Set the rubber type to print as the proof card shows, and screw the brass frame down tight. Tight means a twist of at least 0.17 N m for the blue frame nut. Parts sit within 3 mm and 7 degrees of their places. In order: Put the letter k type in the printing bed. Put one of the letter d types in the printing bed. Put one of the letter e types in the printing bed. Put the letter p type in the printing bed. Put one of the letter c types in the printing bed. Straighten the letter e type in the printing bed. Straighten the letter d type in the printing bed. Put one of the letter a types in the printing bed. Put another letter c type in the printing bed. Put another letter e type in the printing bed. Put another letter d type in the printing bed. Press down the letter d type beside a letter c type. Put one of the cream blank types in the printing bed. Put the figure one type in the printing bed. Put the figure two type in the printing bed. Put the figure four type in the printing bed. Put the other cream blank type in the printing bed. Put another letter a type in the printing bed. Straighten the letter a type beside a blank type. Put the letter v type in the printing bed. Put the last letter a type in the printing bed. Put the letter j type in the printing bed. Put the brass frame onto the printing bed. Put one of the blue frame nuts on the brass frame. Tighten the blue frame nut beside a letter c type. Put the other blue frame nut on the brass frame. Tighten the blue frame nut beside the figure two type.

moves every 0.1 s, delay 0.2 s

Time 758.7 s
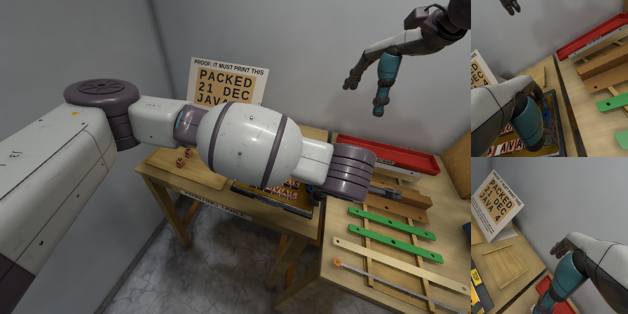C546 R585560365500600500495500600119t521486652i530630654m506630654e656564269 L555616327500600500481500402011t524465633i527422635m509445595e438551328 E497546

Lt497495498i503505498
Lt496494498i504505498
Lt495494498i504505498
Lt495493499i504506499
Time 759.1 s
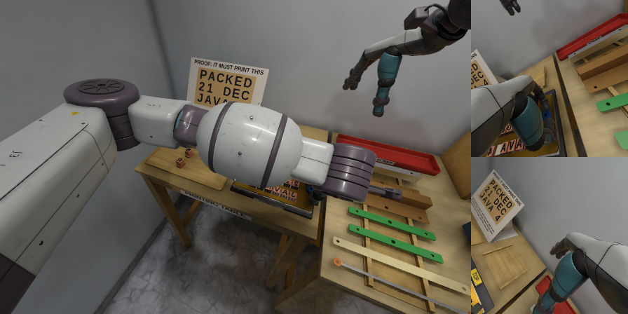C546 R585560365500600500495500600119t521486652i530630654m506630654e656564269 L555616327500600500481500402008t523463633i528425636m509445595e438551328 E497546

Lt496492499i504506499
Lt496492499i503506499
Lt498492498
Lt496498499i503499500
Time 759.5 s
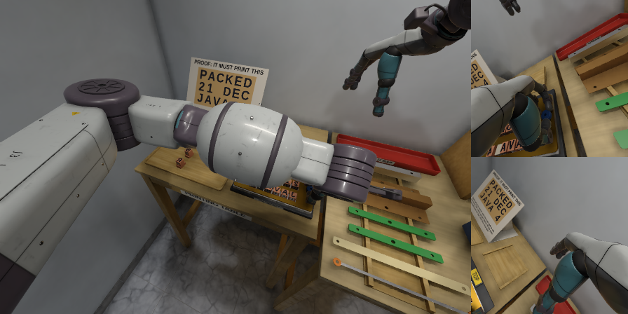C546 R585560365500600500495500600119t521486652i530630654m506630654e656564269 L555616327500600500481500402004t515461634i535429635m509445595e438551328 E497546

Lt496501499i505496500
Lt496502500i504495501
Lt501503500i500494500
Lt507503500i493494500
